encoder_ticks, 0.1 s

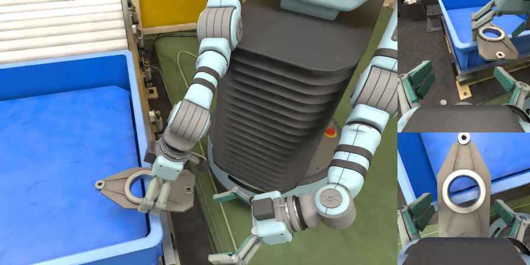R joints 49 -17 33 -32 -78 80, 536 -141 441, 18 -33 -93, -89 -46 0, 120. L joints 39 0 34 66 -58 -93, 559 32 453, 40 -77 -49, -89 -47 0, 120. Torso joints 5. Camera 799 131 1011, -59 -34 -73, -51 86 1
2607,1858,2418,1679,1157,2960,120,2490,2045,2433,2796,1392,993,120,5

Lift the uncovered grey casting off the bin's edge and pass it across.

2595,1856,2539,1683,1059,2892,120,2490,2045,2434,2796,1392,994,120,5
